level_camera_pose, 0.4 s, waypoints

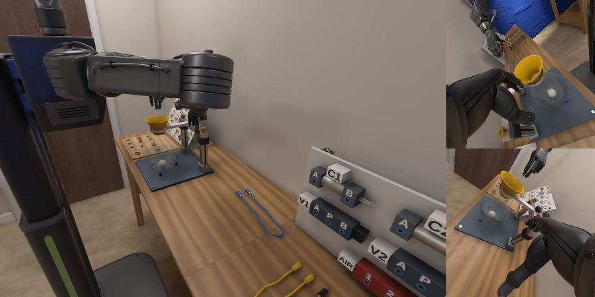R -104 314 786, 0 100 0, -30 0 95, 81, tips 13 -28 92, 18 106 93, 3 107 94, -11 107 91, -25 101 74. L -327 291 1063, 0 100 -1, -63 1 78, 54, tips 13 -6 104, 20 -73 105, 6 -72 106, -9 -34 56, -18 -32 50. Base. Camera 590, 1 44 90, 100 -2 0
R474579446500600500470500595081t500500500i500500500m500500500r500500500l500500500 L418573516500600499437501578054t500500500i500500500m500500500r500500500l500500500 B500500500

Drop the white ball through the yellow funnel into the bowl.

R474578446t500499500i500501501m500499501r500500501l500501499 L408588541500600500436500576054m500501500 B500501500
